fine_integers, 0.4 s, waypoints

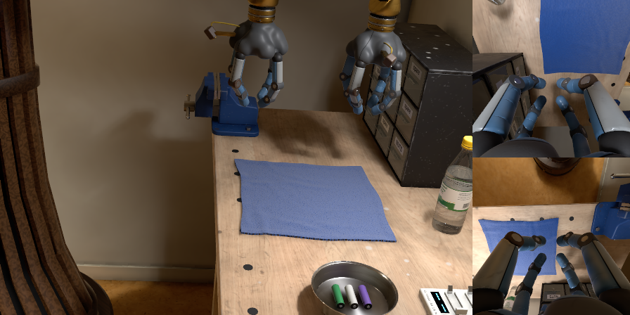R 513 398 1067, 0 0 -100, 3 100 0, 37, tips 0 -28 179, 29 0 179, 0 29 179, -29 0 179. L 706 580 1067, -1 0 -100, -1 -100 0, 38, tips 0 29 179, 29 0 179, 0 -29 179, -29 0 179. Camera 1332 -629 1586, -57 68 -46, 74 67 8
51342,39758,106706,436,31399,-50,3743,0,-2849,17872,2852,2,17873,0,2853,17874,-2853,2,17872,70627,57968,106734,31403,-229,-89,3806,0,2903,17943,2858,0,17857,-2,-2863,17891,-2860,1,17887

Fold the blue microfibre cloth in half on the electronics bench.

51307,39687,96615,434,31402,-56,3767,0,-2938,17856,2833,2,17951,0,2834,17953,-2834,2,17951,70590,57881,96621,31404,-230,-90,3811,0,2890,17940,2937,0,17926,-2,-2867,17925,-2844,1,17893
